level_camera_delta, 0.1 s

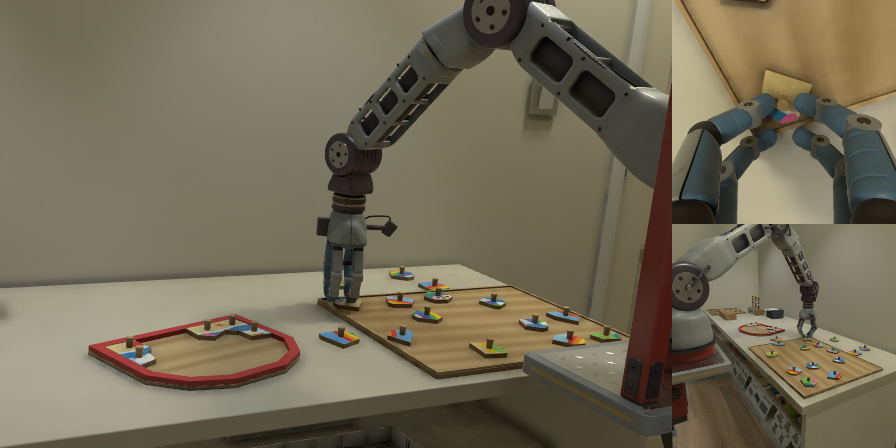R 49 443 1560, 0 100 0, 17 0 -99, 16, tips 19 -15 147, 18 17 147, -18 15 147, -18 -15 147. Camera 478, 2 20 98, 100 -9 0

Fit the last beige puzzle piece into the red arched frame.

R500503500500500500491t500505500i500495500m500495500r500506500
